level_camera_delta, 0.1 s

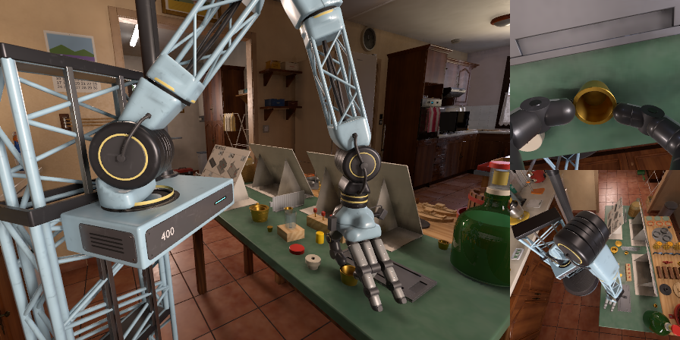R 227 378 544, 0 100 0, 30 0 -95, 38, tips 0 -32 158, 30 118 163, 0 29 159, -30 118 163. Base. Camera 1210, -1 21 98, 100 3 0

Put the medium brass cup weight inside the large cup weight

R500494500500500500485t500503499i500502499m500496499r500498502 B500500500
